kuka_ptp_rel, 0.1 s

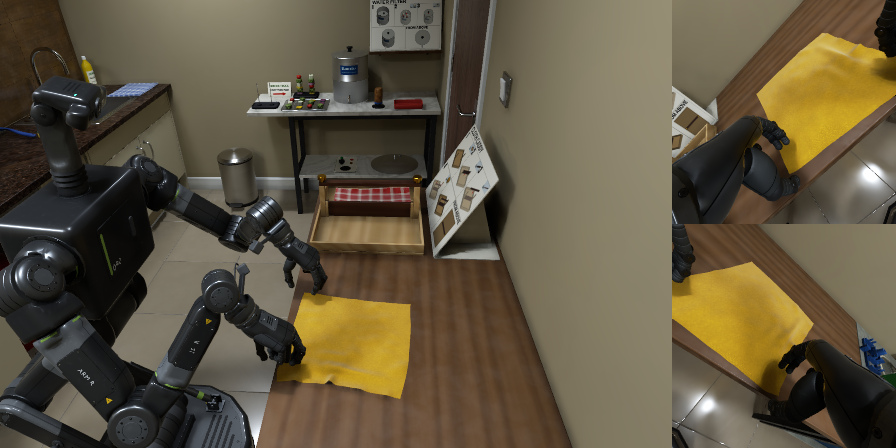R joints 35 14 -24 120 14 -111 29, 462 -136 52, -7 0 -100, 100 4 -7, 48, tips 15 16 125, 24 78 125, 6 79 125, -9 40 66, -21 39 59. L joints 43 19 -34 115 24 -105 34, 478 104 51, -8 1 -100, -98 16 8, 48, tips 15 -15 124, 24 -78 125, 7 -78 125, -10 -40 66, -22 -39 59. Torso joints 248. Base. Camera 693 -811 833, -11 84 -54, 99 10 -4

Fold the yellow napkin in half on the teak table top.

R: PTP_REL {A1 -0.77, A2 0.10, A3 -0.02, A4 -0.13, A5 -0.12, A6 0.83, A7 0.06}
L: PTP_REL {A1 -0.39, A2 0.12, A3 -0.39, A4 -0.22, A5 -0.41, A6 0.35, A7 -0.03}
L: GRIP(48.3)
